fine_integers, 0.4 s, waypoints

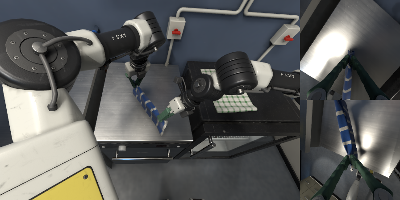R 513 156 968, 3 42 -91, 43 -82 -37, 3. L 703 278 965, 16 9 -98, 46 -89 -1, 3. Camera 258 252 1498, 54 -7 -84, -2 -100 7
51302,15579,96775,-26539,-5880,-1718,265,70326,27846,96549,-29914,-7323,-2739,305

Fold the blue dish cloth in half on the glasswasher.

51352,17506,96467,-26567,-3432,-2077,441,72104,26217,96338,-30522,-4705,-3306,0
